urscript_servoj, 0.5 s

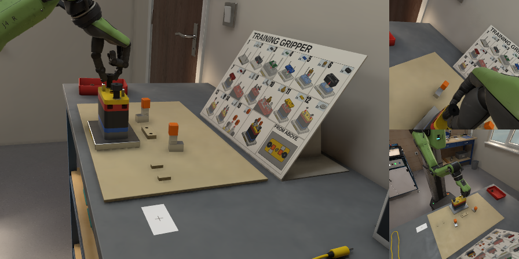R joints 24 0 100 -87 0, 592 -150 148, 0 0 -100, 100 1 0, 8, tips 9 29 124, 17 60 125, 7 45 70, -10 41 62. Torso joints 816. Base. Camera 258 -916 340, 58 73 -36, 80 -59 9
servoj([0.4189, -0.0085, 1.7375, -1.5117, -0.0059])
rq_move(233)
set_thumb([0.009, 0.029, 0.124])
set_index([0.017, 0.060, 0.125])
set_middle([0.007, 0.045, 0.070])
set_ring([-0.010, 0.041, 0.062])
set_torso([0.816])
set_base([0.000, 0.000, 0.0000])

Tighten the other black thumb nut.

servoj([0.4191, -0.0069, 1.7388, -1.5143, -0.0035])
rq_move(214)
set_thumb([0.008, 0.025, 0.124])
set_index([0.022, 0.065, 0.125])
set_middle([0.007, 0.045, 0.069])
set_base([0.000, 0.000, 0.0001])
